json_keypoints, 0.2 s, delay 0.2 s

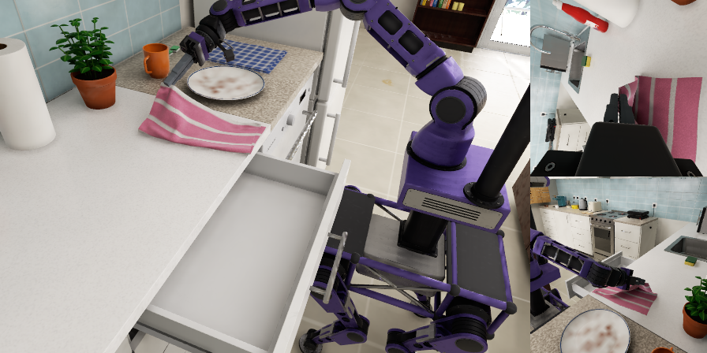R 714 203 1030, 24 83 -50, 12 -54 -83, 2. Camera 191 965 1462, 24 -74 -63, -93 -35 6
{"arm": {"points": [685.5, 103.4, 1090.2, 713.2, 208.9, 1039.0, 715.7, 197.1, 1020.8]}}

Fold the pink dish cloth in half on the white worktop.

{"arm": {"points": [686.3, 102.9, 1090.8, 713.5, 208.8, 1040.4, 715.8, 198.3, 1023.5]}}
